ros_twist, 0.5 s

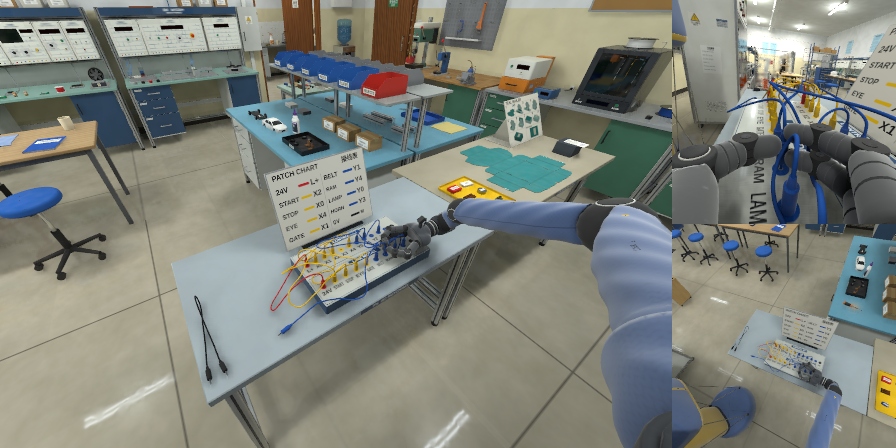R 795 -355 79, -18 98 -13, 98 18 3, 2, tips 0 -14 160, 15 9 161, -15 12 162. Base. Head -13 38. Camera 141 -28 751, 76 -17 -62, -22 -97 0

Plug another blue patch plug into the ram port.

twist: {linear: {x: -0.001, y: -0.001, z: -0.002}, angular: {x: 0.00, y: 0.00, z: 0.00}}
gripper: {position: 0.019}
thumb: {thumb_x: 0.000, thumb_y: -0.050, thumb_z: 0.018}
index: {index_x: 0.000, index_y: 0.046, index_z: 0.012}
middle: {middle_x: 0.000, middle_y: 0.050, middle_z: 0.014}
cmd_vel: {linear: {x: 0.000, y: 0.000}, angular: {z: 0.000}}
head: {pan: 0.00, tilt: 0.00}
